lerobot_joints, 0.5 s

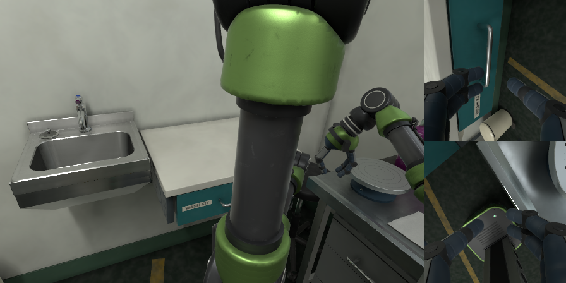R joints 16 -23 139 35 -98 112, 337 -237 901, 7 -9 -99, -49 -87 4, 28, tips 0 -24 146, 12 22 146, -12 22 146. L joints -49 -10 106 -4 -94 49, 399 -19 790, 71 1 -71, -71 0 -71, 30, tips 0 24 146, 12 -23 147, -12 -23 146. Torso joints 630. Base. Camera -132 389 1337, 81 -37 -46, -39 -92 4
{"right_j1.pos": 15.6, "right_j2.pos": -22.9, "right_j3.pos": 138.7, "right_j4.pos": 35.3, "right_j5.pos": -98.2, "right_j6.pos": 112.0, "right_grip.pos": 22, "right_thumb_x.pos": 0.0, "right_thumb_y.pos": -23.5, "right_thumb_z.pos": 145.8, "right_index_x.pos": 11.5, "right_index_y.pos": 22.2, "right_index_z.pos": 146.5, "right_middle_x.pos": -11.5, "right_middle_y.pos": 21.7, "right_middle_z.pos": 146.3, "left_j1.pos": -48.9, "left_j2.pos": -9.5, "left_j3.pos": 106.3, "left_j4.pos": -3.9, "left_j5.pos": -93.7, "left_j6.pos": 49.0, "left_grip.pos": 24, "left_thumb_x.pos": 0.0, "left_thumb_y.pos": 24.1, "left_thumb_z.pos": 145.6, "left_index_x.pos": 11.5, "left_index_y.pos": -22.8, "left_index_z.pos": 146.8, "left_middle_x.pos": -11.5, "left_middle_y.pos": -23.2, "left_middle_z.pos": 146.5, "t1.pos": 629.6, "forward.pos": 0.0, "left.pos": 0.0, "turn_left.pos": 0.0}

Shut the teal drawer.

{"done": true}
